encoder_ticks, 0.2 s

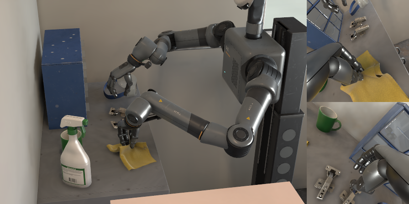R joints 58 49 -53 119 41 -89 70, 584 -60 139, 3 0 -100, 100 4 3, 26, tips 17 25 123, 25 68 124, 6 68 125, -14 68 121. L joints 34 55 -25 104 87 -76 -35, 570 192 50, 0 0 -100, -30 95 0, 0, tips 15 -38 124, 24 -52 125, 6 -52 126, -13 -48 121. Torso joints 656. Camera 739 1724 1054, -14 -87 -47, -99 16 0
2713,2601,1441,3397,2515,1037,2845,26,17,25,123,25,68,124,6,68,125,-14,68,121,2439,2672,1761,3230,3039,1182,1655,0,15,-38,124,24,-52,125,6,-52,126,-13,-48,121,656

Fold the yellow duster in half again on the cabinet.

2712,2602,1442,3399,2515,1037,2846,27,17,26,124,26,69,125,6,68,125,-15,68,121,2491,2703,1766,3245,3055,1108,1700,0,22,-78,104,22,-29,114,6,-39,118,-13,-48,121,656
